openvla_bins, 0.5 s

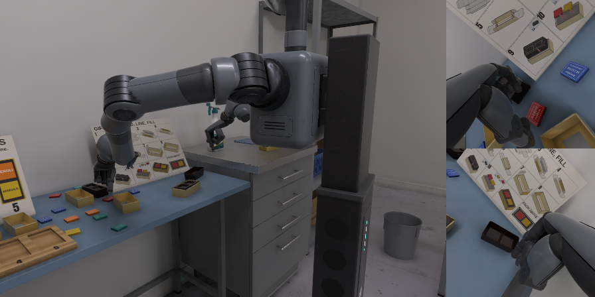R -42 -6 1367, 2 98 21, -89 -8 45, 0, tips 23 44 81, 24 48 124, 6 44 75, -13 40 67. L -444 155 1144, -9 98 20, 56 22 -80, 29, tips 17 -15 108, 27 -78 109, 6 -44 75, -13 -40 67. Base. Camera 1229, -2 -98 -21

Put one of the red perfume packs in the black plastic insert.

128 128 128 128 128 128 0 128 128 128 128 127 127 128 128 128 128 128 128 129 133 130 126 187 147 78 128 128 128 128 128 128 128 128 128 128 128 128 128 128 128
